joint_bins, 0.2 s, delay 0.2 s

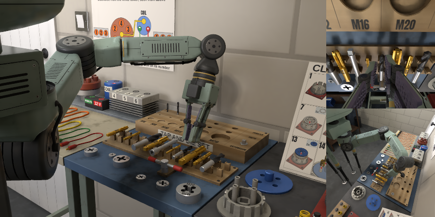R joints -41 106 89 88 57 105 -51, 687 -44 67, -36 0 -93, 1 -100 0, 15. Torso joints 618. Base. Camera -40 -521 416, 75 59 -30, 62 -78 1

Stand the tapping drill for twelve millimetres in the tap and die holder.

128 126 130 129 130 126 128 33 128 128 128 128
